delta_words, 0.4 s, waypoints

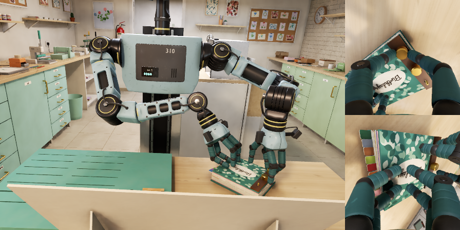R 206 387 667, 51 77 -39, 61 -64 -47, 7, tips 19 -9 129, 19 14 131, -19 14 131, -19 -9 129. L 300 380 623, 0 100 0, 19 0 -98, 16, tips 18 15 131, 19 -17 132, -19 -56 131, -19 56 131. Base. Camera 441, 1 33 94, 100 -4 0

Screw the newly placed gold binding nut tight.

R down 4 near 1 tipaway 0 open 6t500494502i500499500m500500500r500495502 L right 3 away 14 cw 45 close 15t500496499i500507498m500500500r500501500 B500501500
